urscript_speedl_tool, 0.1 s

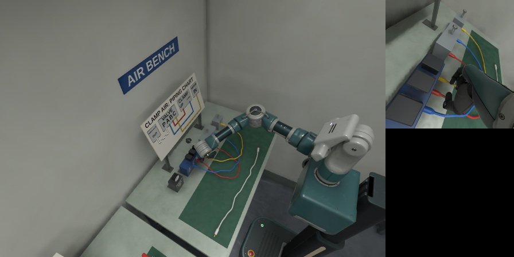R 3 1025 679, -20 97 -9, 55 19 82, 12, tips 16 28 106, 18 65 107, 7 45 65, -10 43 57, -22 42 51. Base. Camera 1081, -5 74 67, 100 7 0

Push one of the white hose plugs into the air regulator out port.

speedl(in_tool([-0.148, -0.200, -0.014, 0.06, -0.04, -0.69]), a=5)
rq_move(216)
set_thumb([0.000, 0.000, 0.000])
set_index([0.002, -0.005, 0.010])
set_middle([0.000, 0.000, 0.021])
set_ring([0.001, -0.004, 0.010])
set_little([0.000, 0.000, 0.000])
set_base([0.000, 0.000, 0.00])
